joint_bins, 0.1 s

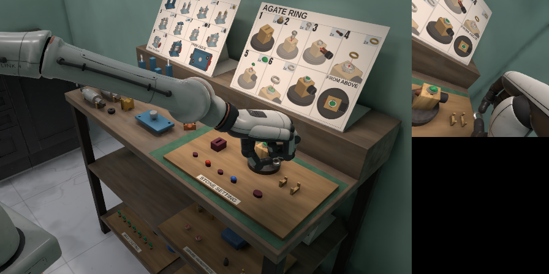R joints 50 14 98 -6 12 -6, 537 -554 114, 17 -30 -94, 66 -68 33, 4, tips 25 48 155, 26 82 157, 9 64 89, -15 61 80, -31 60 73. Torso joints 355. Camera -127 -764 641, 70 44 -55, 53 -85 0

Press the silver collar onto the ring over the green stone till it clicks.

127 133 116 139 145 103 0 128 128 128 128 128 128 128 128 128 128 128 128 128 128 128 128
